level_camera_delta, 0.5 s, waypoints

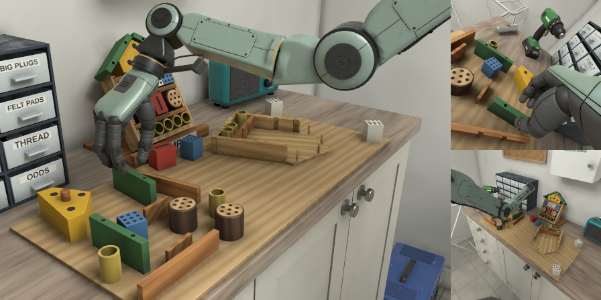R -179 377 817, 0 100 0, -69 0 -72, 29, tips 20 32 148, 31 80 150, 8 80 149, -13 48 80. Base. Camera 469, 0 40 92, 100 0 0

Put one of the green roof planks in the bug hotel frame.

R500536500500500500500t500500500i500500500m500500500r500500500
